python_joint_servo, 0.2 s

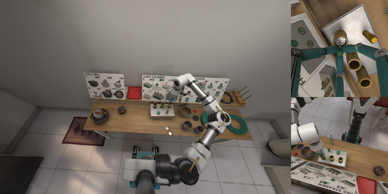R joints 92 48 -80 84 -91 100 92, 578 -238 232, 0 0 -100, -55 83 0, 9, tips 0 -10 199, 10 6 199, -10 6 199. Torso joints 369. Base. Camera 71 -5 1081, 54 3 -84, 5 -100 0
arm.servo_j([1.606, 0.839, -1.402, 1.467, -1.589, 1.738, 1.613])
arm.gripper.move(0.009)
arm.move_thumb(0.000, -0.010, 0.199)
arm.move_index(0.010, 0.006, 0.199)
arm.move_middle(-0.010, 0.006, 0.199)
torso.move(0.369)
base.move(0.000, 0.000, 0.000)

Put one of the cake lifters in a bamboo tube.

arm.servo_j([1.594, 0.842, -1.405, 1.471, -1.596, 1.724, 1.613])
arm.gripper.move(0.000)
arm.move_thumb(0.000, -0.002, 0.197)
arm.move_index(-0.002, -0.001, 0.194)
arm.move_middle(0.003, 0.000, 0.194)
